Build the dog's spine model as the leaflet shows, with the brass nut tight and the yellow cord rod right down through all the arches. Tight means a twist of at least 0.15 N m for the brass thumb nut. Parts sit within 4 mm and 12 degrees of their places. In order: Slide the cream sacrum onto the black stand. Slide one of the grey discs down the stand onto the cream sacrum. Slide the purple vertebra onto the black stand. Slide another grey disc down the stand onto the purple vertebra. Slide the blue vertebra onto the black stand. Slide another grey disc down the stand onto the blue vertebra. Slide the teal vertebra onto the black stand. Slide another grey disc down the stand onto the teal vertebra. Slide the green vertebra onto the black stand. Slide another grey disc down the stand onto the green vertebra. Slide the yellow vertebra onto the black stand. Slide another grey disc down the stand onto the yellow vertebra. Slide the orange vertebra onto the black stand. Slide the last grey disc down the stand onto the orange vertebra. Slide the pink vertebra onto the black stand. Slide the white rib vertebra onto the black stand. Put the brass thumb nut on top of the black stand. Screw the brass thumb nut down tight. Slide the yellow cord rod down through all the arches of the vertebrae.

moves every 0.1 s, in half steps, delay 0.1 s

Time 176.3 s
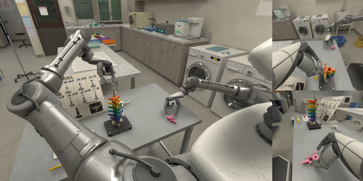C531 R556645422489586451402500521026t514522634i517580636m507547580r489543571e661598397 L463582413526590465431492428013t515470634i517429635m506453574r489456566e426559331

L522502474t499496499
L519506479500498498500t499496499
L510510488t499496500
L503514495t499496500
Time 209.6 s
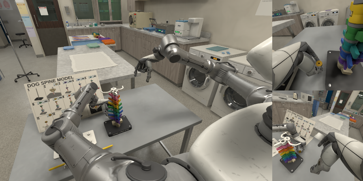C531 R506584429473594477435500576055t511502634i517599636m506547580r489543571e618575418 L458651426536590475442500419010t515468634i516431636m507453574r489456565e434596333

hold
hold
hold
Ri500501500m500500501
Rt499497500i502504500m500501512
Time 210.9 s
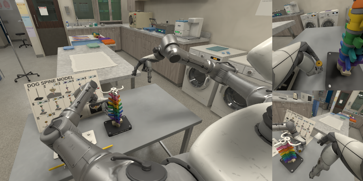C531 R506584429473594477435500576104t509490633i526613635m506613635r489543571e618575418 L458649426536590475442500419010t515468634i516431636m507453574r489456565e434596333

Rt502510501i500491501m500491500 L488456504
Rt502512501i500489500m500489500 L477424506
Rt502510500i500490500m500489500 L468400505e495438521
Rt502510500i500490500m500490500 L470384505
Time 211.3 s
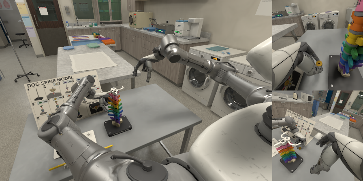C531 R506584429473594477435500576084t511502634i526601636m506602635r489543571e618575418 L455639427536590475442501419010t515468634i516431636m507453574r489456565e433591334

Rt502510500i500490500m500490500 L480380501
Rt502510500i500490500m500490500 L491380495
Rt502510500i500490500m500489500 L498378490498502498500
Rt502510500i500490500m500489500 L504378487
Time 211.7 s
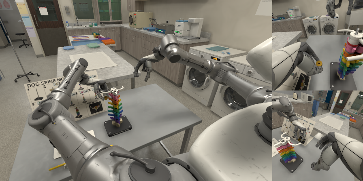C531 R506584429473594477435500576058t513514634i526588636m506589635r489543571e618575418 L451614427536590475442501419010t515468634i516431636m507453574r489456565e430578335

Rt501509500i500495500m500493500 L508380487498500498500e501434508
Rt500502500i500495500m500495500 L512382484498500498500
Rt500502500i500496500m500496500 L516386475
Rm500498500 L537418456498500498500
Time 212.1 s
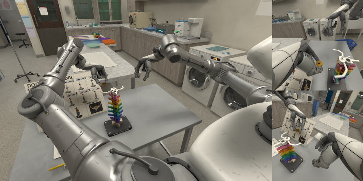C531 R506584429473594477435500576040t514523634i526578636m506578635r489543571e618575418 L453586424537589473441500419010t515468634i516431636m507453574r489456565e428562334

Rt500504499i500497499m500498499r500500498 L555450439
Rt500501500i500499500m501500500r500500501 L551482441t500494499i501506499m500499499
Rr500500501 L536496460t500494499r500500499e481504473
L519504481t500494498i501506498m500500499r500499499
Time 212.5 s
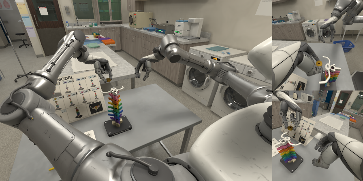C531 R506584429473594477435500576036t514525634i526576635m507577635r489543571e618575418 L462579414536589473441499419010t515468634i516431636m507453573r489456565e423562326

L507502493t500494498m500500499r500499499
Lt500495499i501505499
L502498498t499496499i500504499
L503498495t499495499m500500501
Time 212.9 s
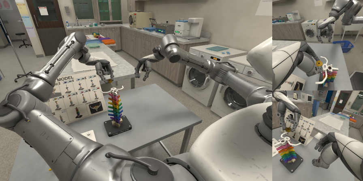C531 R506584429473594477435500576037t514524634i526576636m507577635r489543572e618575418 L463580412537589473441500419010t515468634i517431636m507452572r489455564e421562324

L514500488t500495499r500501501
L525502482t500495499
L525506480
L518508485t500496499i501505499
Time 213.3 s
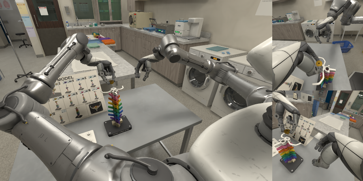C531 R506584429473594477435500576037t514524634i526576636m507577635r489543572e618575418 L467581410537589473441500419010t515468634i516431635m507452573r489456565e420563321

L511510490t500496499
L505512495t500496499
L502512498t499495499
L502512500t499495499
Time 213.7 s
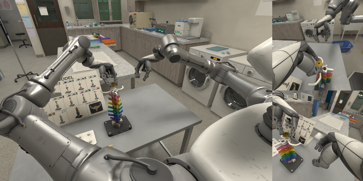C531 R506584429473594477435500576037t514524634i526576636m507577635r489543572e618575418 L468583409537589473441500419010t515469634i517431636m507452573r489456565e419565321

L502510498
L502510498
hold
hold
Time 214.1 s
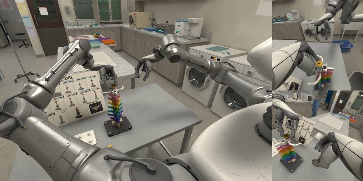C531 R506584429473594478435500576037t514524634i526576636m507577635r489543572e618575418 L468586409537589473441500419010t515469634i517431636m507452573r489456565e419566320

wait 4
L504498497
hold
hold
Re504480501
Re518448501
R502496498502500500500e526426500
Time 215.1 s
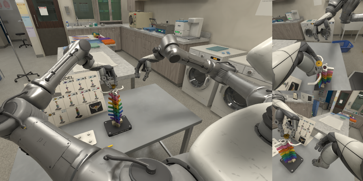C531 R506584429474594477435500576037t514524634i526576636m507577635r489543572e618574419 L468586409537589473441500419010t515469634i517431635m507452573r489456565e419566320

Re524416496
R504498499500500500500e519418493
Re515420490
Re508426489
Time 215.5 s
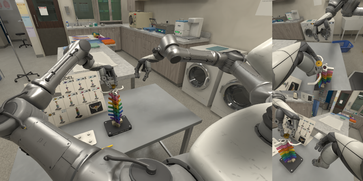C531 R506584429474594478435500576037t514524634i526576636m507577635r489543572e624557418 L468586409537589473441500419010t515469634i517431635m507452573r489456565e419566320

hold
hold
hold
hold
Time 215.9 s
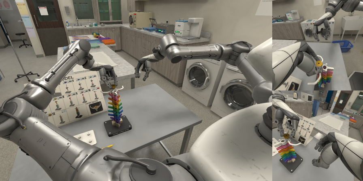C531 R506584429474594478435500576037t514524634i526576636m507577635r489543572e626547416 L468586409537589473441500419010t515469634i517431635m507452573r489456565e419566320

Lt500495499i500504499
Lt500497500i500502500
Lt500501500i501500500
Li500499500
hold
Lt500501500i500499500
Lt500502500i500498500
Lt499505500i500494500m500500501r500500501
Lm500500502r500501503
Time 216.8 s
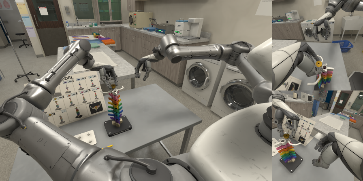C531 R506584429474594478435500576037t514524634i526576636m507577635r489543572e626547416 L468586409537589473441500419016t515473634i517428636m507452573r489456565e419566320

Lm500500502r500501504
Lm500500502r500501504
Lm499500502r500500503
Lm499500502
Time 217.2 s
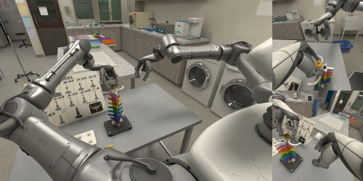C531 R506584429474594478435500576037t514524634i526576636m507577635r489543572e626547416 L468586409537589473441500419021t514475634i517424636m507453577r489457571e419566320

Lm500500502
Lm500500502
R493494493502494500500 L502486498m500500502
R479490483506484497500e472488502 L502468498m500500502
R464484475507474495500 L488458500
